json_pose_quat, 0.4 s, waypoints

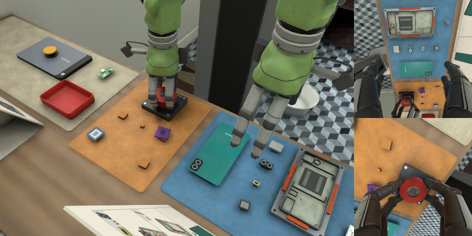R 337 -86 32, 0 0 -100, -96 -28 0, 39, tips 19 -27 146, 18 28 146, -18 29 146, -18 -28 146. L 429 150 143, 0 0 -100, 97 -26 0, 126, tips 18 74 147, 18 -74 147, -18 -74 147, -18 74 147. Camera 791 128 497, -63 -25 -74, -38 93 1
{"right": {"position": [0.337, -0.086, 0.032], "rotation": [0.001, -0.799, 0.602, -0.001], "gripper": 0.039, "thumb": [0.019, -0.027, 0.146], "index": [0.018, 0.028, 0.146], "middle": [-0.018, 0.029, 0.146], "ring": [-0.018, -0.028, 0.146]}, "left": {"position": [0.429, 0.150, 0.143], "rotation": [0.000, -0.792, -0.610, 0.001], "gripper": 0.126, "thumb": [0.018, 0.074, 0.147], "index": [0.018, -0.074, 0.147], "middle": [-0.018, -0.074, 0.147], "ring": [-0.018, 0.074, 0.147]}}

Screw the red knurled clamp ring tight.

{"right": {"position": [0.337, -0.085, 0.032], "rotation": [0.000, -0.734, 0.680, -0.001], "gripper": 0.024, "thumb": [0.019, -0.018, 0.143], "index": [0.018, 0.013, 0.142], "middle": [-0.018, 0.013, 0.142], "ring": [-0.018, -0.011, 0.142]}, "left": {"position": [0.429, 0.151, 0.143]}}
